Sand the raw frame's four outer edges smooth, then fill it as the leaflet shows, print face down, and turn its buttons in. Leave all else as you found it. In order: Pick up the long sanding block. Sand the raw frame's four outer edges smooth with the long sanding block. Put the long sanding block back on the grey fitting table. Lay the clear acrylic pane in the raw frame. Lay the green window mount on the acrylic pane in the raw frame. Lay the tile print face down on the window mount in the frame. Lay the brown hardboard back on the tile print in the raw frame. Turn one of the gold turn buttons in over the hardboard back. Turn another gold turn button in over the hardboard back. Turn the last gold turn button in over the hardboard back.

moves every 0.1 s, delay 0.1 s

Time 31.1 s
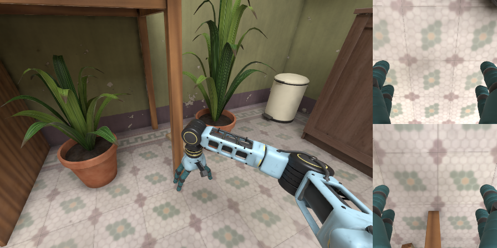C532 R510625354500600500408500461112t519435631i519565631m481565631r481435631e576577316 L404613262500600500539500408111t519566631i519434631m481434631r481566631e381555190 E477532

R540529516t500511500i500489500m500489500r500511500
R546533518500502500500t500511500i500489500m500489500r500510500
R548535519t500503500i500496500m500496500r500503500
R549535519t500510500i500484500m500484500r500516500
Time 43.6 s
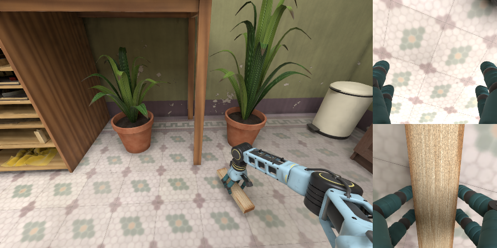C532 R560663374500600500406500466047t518469630i519532631m481532631r481469631e589584307 L403613262500600500539500408111t519566631i519434631m481434631r481566631e381555189 E477532

R500483500e499483500 L500484499e500483500
R500479500e500480500 L500480500e500479500
R500475500e500477500 L500476500e500477501
R500471500e501475500 L500473500e500475501
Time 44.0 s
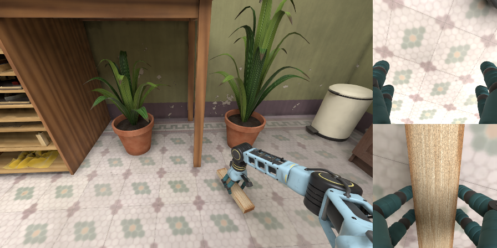C532 R560664374500600500406500465047t518469630i519532631m481532631r481469631e589584308 L403613262500600500539500408111t519566631i519434631m481434631r481566631e381555189 E477532

R500468499e502473500 L500469499e500475500
R500469499e502473500 L500470499e500474500
R500472499e500474500 L500473499e500474501
R500473500e499474500 L500474500e500474501
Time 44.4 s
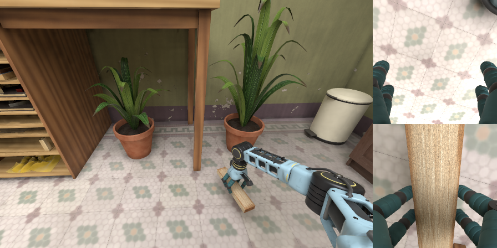C532 R560662374500600500406500466047t518469630i519532631m481532631r481469631e590583307 L403611262500600500540500408111t519566631i519434631m481434631r481566631e381555189 E477532

R500473500e499475500 L500474500e500474501
R500473500e499475500 L500474500e500474501
R500473500e499474500 L500474500e500474501
R500473500e499473500 L500473500e500473501
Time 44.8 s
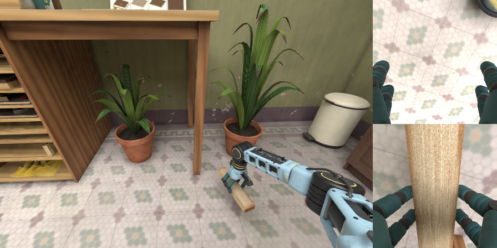C532 R560662374500600500406500466047t518469630i519532631m481532631r481469631e590583307 L403612262500600500540500408111t519566631i519434631m481434631r481566631e381555189 E477532

R500472500e499473500 L501473499e500472501
R500471499e500472500 L501472499e500472500
R500471499e500472500 L500472499e500472500
R500470500e500472501 L500471500e500472501
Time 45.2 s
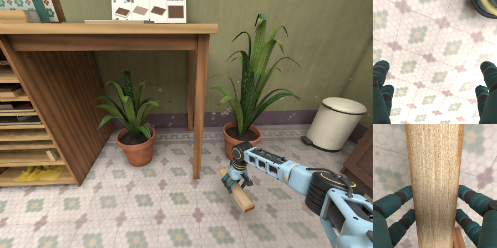C532 R560662374500600500406500465047t518469630i519532631m481532631r481469631e589584307 L404612262500600500539500408111t519566631i519434631m481434631r481566631e381555189 E477532

R500472500e499473501 L500473500e500473501
R500473500e499474500 L500474500e500473501
R500472500e499474500 L500473499e500473500
R500472500e499474500 L500473499e500473500
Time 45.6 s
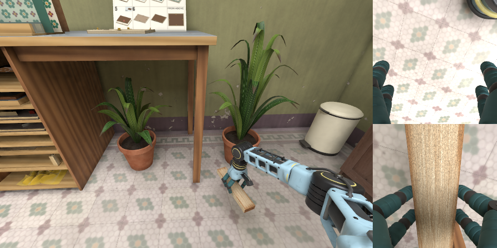C532 R560662374500600500406500466047t518469630i519532631m481532631r481469631e590583307 L403612262500600500539500408111t519566631i519434631m481434631r481566631e381555189 E477532

R500471499e500473500 L500472499e500473501
R500473499e500473500 L500473500e500473501
R500473499e499474500 L500474500e500473501
R500472500e499473501 L500474499e500473501
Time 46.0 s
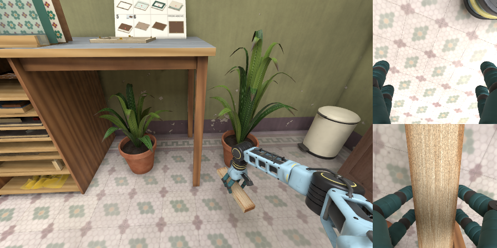C532 R560662374500600500406500465047t518469630i519532631m481532631r481469631e590583307 L403612262500600500539500408111t519566631i519434631m481434631r481566631e381555189 E477532

R500471500e499473501 L500472499e500473501
R500472500e499473501 L500473499e500473501
R500472500e499474500 L500473500e500473501
R500472499e500474500 L500473500e500473501
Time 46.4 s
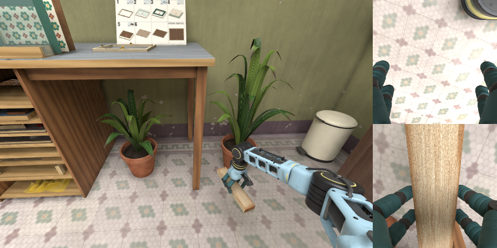C532 R560662374500600500406500466047t518469630i519532631m481532631r481469631e589583307 L403612262500600500539500408111t519566631i519434631m481434631r481566631e381555189 E477532

R500472499e500474500 L500472499e500473501
R500472499e500473500 L500473499e500473501
R500473500t500521494r500534487e499473501 L500473499e500473501
R500473500e499474501 L500474499e500474501
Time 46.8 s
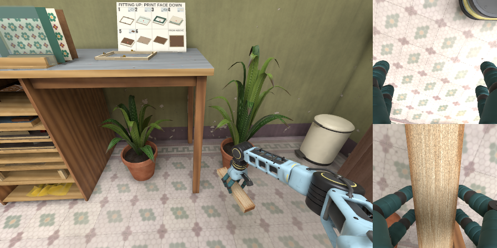C532 R560662374500600500406500465047t518469630i519532631m481532631r481469631e590583307 L403611262500600500539500408111t519566631i519434631m481434631r481566631e381555189 E477532

R500474500e499475500 L500475499e500475501
R500473499e499475500 L501475499e500475501
R500473499e499475500 L501475500e500474501
R500473499e499474500 L500474500e500473501
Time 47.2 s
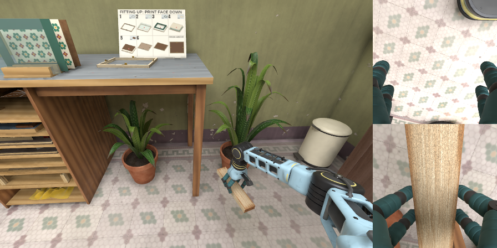C532 R560662374500600500406500465047t518469630i519532631m481532631r481469631e590583307 L403612262500600500539500408111t519566631i519434631m481434631r481566631e381555189 E477532

R500472500e499473501 L500473500e500472501
R500471500e499473501 L500472499e500473501
R500472500e499474501 L500473499e500473501
R500475499e499475500 L500475499e500474501
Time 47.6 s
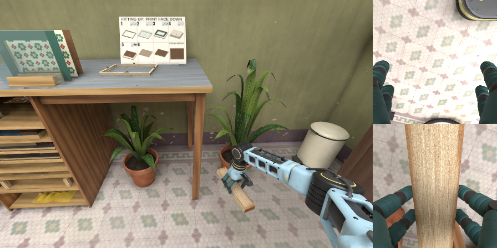C532 R560662374500600500406500465047t518469630i519532631m481532631r481469631e590583307 L404612262500600500539500408111t519566631i519434631m481434631r481566631e381555189 E477532

R500479499e497477501 L500479499e500475501
R500483499e497480501 L500483499e500478501
R500487499e498486501 L500488499e500484501
R500490500e499491500 L500491500e500490501
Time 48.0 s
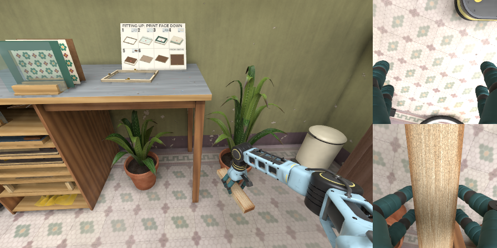C532 R560664374500600500406500465047t518469630i519532631m481532631r481469631e589584307 L404613262500600499539500408111t519566631i519434631m481434631r481566631e381555189 E477532

hold
hold
L500499499
hold
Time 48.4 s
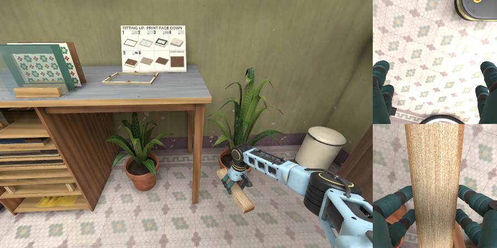C532 R560664374500600500406500465047t518469630i519532631m481532631r481469631e589584307 L403613262500600500540500408111t519566631i519434631m481434631r481566631e381555189 E477532

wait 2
R501496499 L500497499
R501493499e500494500 L500493499e500494501
R500488499e499489500 L500489499e500488501
R500483499e498484500 L500484499e500483501
R500479499e498480500 L500480499e500479501
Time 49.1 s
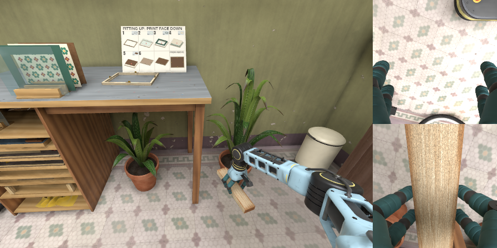C532 R560663374500600500406500466047t518469630i519532631m481532631r481469631e589584307 L403613262500600500539500408111t519566631i519434631m481434631r481566631e381555189 E477532

R500475499e499476501 L500476499e500475501
R500471499e500473501 L500472499e500473501
R500467499e501472500 L500468499e500473501
R500466500e501471500 L501467499e500473501
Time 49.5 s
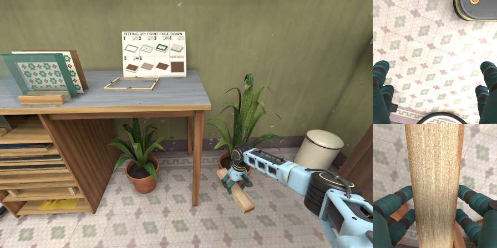C532 R560664374500600500406500465047t518469630i519532631m481532631r481469631e589584307 L403613262500600500540500408111t519566631i519434631m481434631r481566631e381556189 E477532

R500469500e500472501 L501470499e500473501
R500472499e499474501 L500473500e500473502
R500473499e499475500 L500474500e500473501
R500473499e499474500 L500473499e500473501
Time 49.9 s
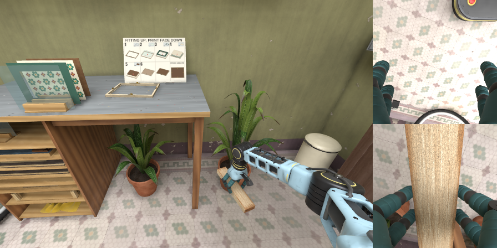C532 R560662374500600500406500466047t518469630i519532631m481532631r481469631e590583307 L404612262500600500539500408111t519566631i519434631m481434631r481566631e381555189 E477532

R500472499e499473501 L500473499e500473501
R500471499e499473501 L500472499e500473501
R500471499e500473501 L500472499e500473501
R500472499e499474501 L500473499e500474501
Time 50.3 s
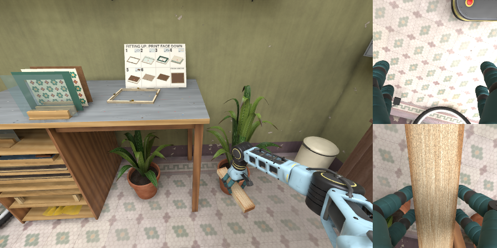C532 R560662374500600500406500465047t518469630i519532631m481532631r481469631e590583307 L403612262500600500540500408111t519566631i519434631m481434631r481566631e381555189 E477532

R500474500e499475501 L500474499e500474501
R500474500e499476501 L500475499e500475501
R500476499e498477500 L500477499e500476501
R500474499e499476500 L501476499e500475501
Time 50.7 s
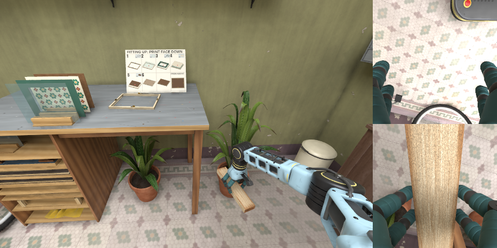C532 R560662374500600500406500465047t518469630i519532631m481532631r481469631e590583307 L403611262500600500540500408111t519566631i519434631m481434631r481566631e381555189 E477532

R501474499e499475500 L501475499e500474501
R500472499e499474501 L500473499e500474501
R500473499e499475501 L500474499e500474501
R500474499e499475501 L500475499e500474501
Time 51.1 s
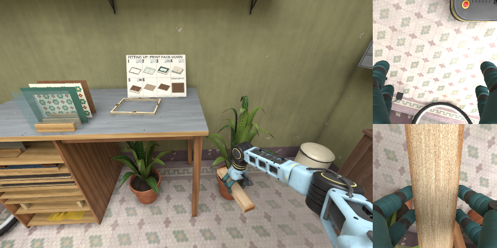C532 R560662374500600500406500465047t518469630i519532631m481532631r481469631e590583307 L404612262500600500539500408111t519566631i519434631m481434631r481566631e381555189 E477532

R500474499e499475500 L500475499e500474501
R500473499e499475500 L500474499e500474501
R500472499e499474500 L500473499e500474501
R500473499e499474501 L500473499e500474501
